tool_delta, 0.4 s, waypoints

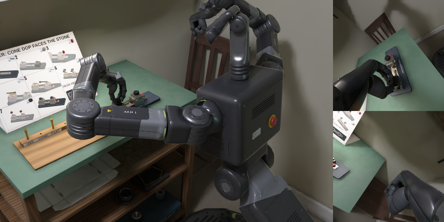R 143 557 1432, 0 100 0, -72 0 69, 0, tips 22 44 80, 18 48 125, 6 44 75, -10 40 66, -22 38 59. L -186 737 1192, -1 100 0, -54 -1 -84, 17, tips 14 -30 124, 25 -62 126, 5 -61 125, -10 -43 56, -22 -42 51. Camera 810, 1 55 83, 100 -2 0

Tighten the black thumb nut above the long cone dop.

R500500500500500500500t500500500i500501500m500499500r500500501l500500500 L501500500501502561485t502489497i498510497m500506498r500500500l501501501
